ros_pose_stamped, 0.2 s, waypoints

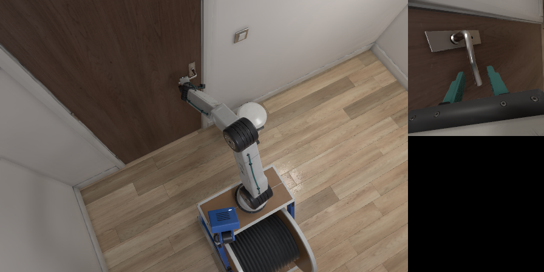R 971 5 1041, 70 -21 -68, -70 0 -71, 44. Camera 162 314 2413, 31 -17 -93, -46 -89 1
pose: {position: {x: 0.9711, y: 0.0050, z: 1.0410}, orientation: {x: -0.619, y: 0.678, z: -0.340, w: 0.206}}
gripper: {position: 0.0439}

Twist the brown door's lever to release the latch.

pose: {position: {x: 0.9917, y: -0.0011, z: 1.0224}, orientation: {x: -0.618, y: 0.677, z: -0.342, w: 0.207}}
